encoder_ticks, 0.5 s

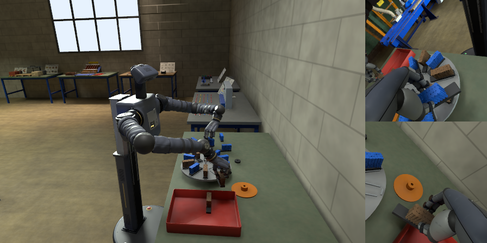R joints 94 49 -109 99 -112 42 -142, 597 -189 946, 0 -1 -100, 91 42 0, 17, tips 15 32 124, 23 63 125, 5 63 125, -10 43 56, -22 42 51. L joints 61 51 -57 101 108 -88 -66, 449 185 985, 0 0 -100, 38 92 0, 17, tips 15 -31 124, 24 -62 125, 6 -63 125, -10 -42 56, -22 -42 51. Torso joints 719. Base. Camera 761 -1270 1645, -31 89 -33, 95 32 -3
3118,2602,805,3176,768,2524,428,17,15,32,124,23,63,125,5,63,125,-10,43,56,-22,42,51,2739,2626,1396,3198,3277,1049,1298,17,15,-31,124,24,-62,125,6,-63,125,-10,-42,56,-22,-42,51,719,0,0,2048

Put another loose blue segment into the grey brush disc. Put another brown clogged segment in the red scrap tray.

3110,2644,778,3110,753,2504,466,2,18,65,109,21,44,118,5,46,117,-10,43,56,-22,42,51,2825,2370,1335,3003,3229,1010,1263,2,18,-61,111,21,-46,119,5,-47,117,-11,-43,55,-21,-41,51,720,0,0,2048
